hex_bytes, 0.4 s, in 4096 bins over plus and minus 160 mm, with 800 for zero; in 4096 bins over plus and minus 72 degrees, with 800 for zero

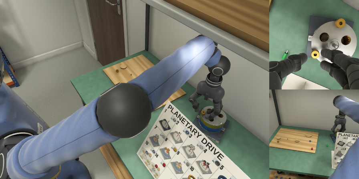R 299 728 581, 0 100 0, 84 0 -55, 28, tips 0 -26 177, 15 24 178, -15 25 178. Base. Camera 844, -1 71 71, 100 2 0

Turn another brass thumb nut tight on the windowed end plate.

7FB7FE7FF7FC7FC7FCF188008A67D78007667CA800800800800800800
